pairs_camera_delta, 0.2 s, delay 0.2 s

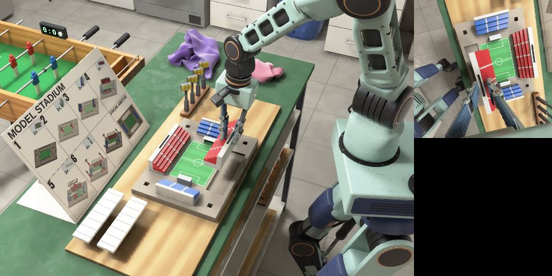R 63 -10 1313, -7 73 68, -91 -32 25, 22. Base. Camera 1016, 0 -74 -67

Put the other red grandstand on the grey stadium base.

position x=+7 y=+51 z=-9 rotation rx=+0.0 ry=-0.2 rz=+0.3 grip=-8
